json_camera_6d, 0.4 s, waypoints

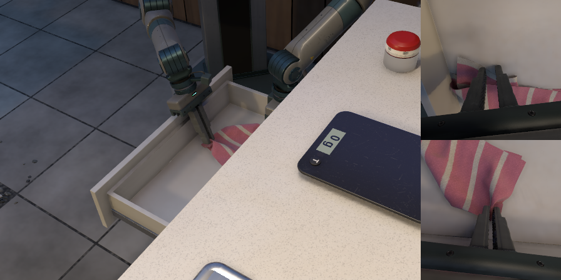R -7 -5 1548, 35 81 47, -62 58 -53, 7. L 207 4 1523, 7 72 69, -58 59 -56, 18. Camera 1076, -9 -72 -68
{"right": {"position": [-0.007, -0.005, 1.548], "rotation": [0.704, 0.105, -0.702, -0.617, 0.580, -0.532], "gripper": 0.007}, "left": {"position": [0.207, 0.004, 1.523], "rotation": [0.809, 0.363, -0.463, -0.584, 0.587, -0.560], "gripper": 0.018}}

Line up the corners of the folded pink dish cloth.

{"right": {"position": [-0.006, -0.005, 1.550], "rotation": [0.708, 0.101, -0.699, -0.612, 0.582, -0.535], "gripper": 0.007}, "left": {"position": [0.184, -0.003, 1.504], "rotation": [0.808, 0.363, -0.464, -0.585, 0.591, -0.556], "gripper": 0.047}}
